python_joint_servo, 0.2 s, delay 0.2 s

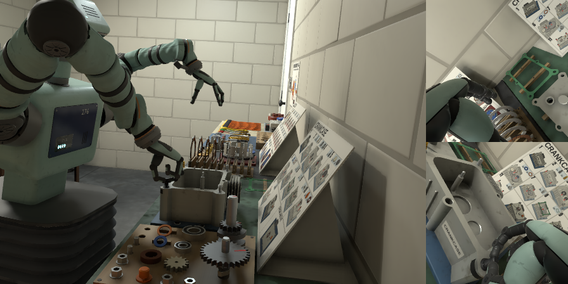R joints 130 53 -110 135 75 -59 113, 403 -34 964, -1 0 -100, 89 46 -1, 0, tips 14 28 90, 19 44 91, 6 37 54. L joints 88 136 -57 128 130 -79 53, 353 422 1132, 0 0 -100, -99 -16 0, 81, tips 13 10 103, 18 -89 104, 3 -90 105. Torso joints 201. Camera 741 -872 1241, -26 95 -18, 96 28 6
right.servo_j([2.266, 0.926, -1.914, 2.358, 1.316, -1.038, 1.973])
right.gripper.move(0.000)
right.move_thumb(0.014, 0.028, 0.090)
right.move_index(0.019, 0.044, 0.091)
right.move_middle(0.006, 0.037, 0.054)
left.servo_j([1.544, 2.376, -0.988, 2.234, 2.267, -1.381, 0.933])
left.gripper.move(0.081)
left.move_thumb(0.013, 0.010, 0.103)
left.move_index(0.018, -0.089, 0.104)
left.move_middle(0.003, -0.090, 0.105)
torso.move(0.201)

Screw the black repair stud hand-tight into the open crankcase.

right.servo_j([2.513, 0.555, -2.014, 2.202, 1.903, -1.396, 2.878])
right.move_thumb(0.017, 0.037, 0.086)
right.move_index(0.017, 0.036, 0.086)
left.servo_j([1.544, 2.375, -0.988, 2.232, 2.268, -1.382, 0.931])
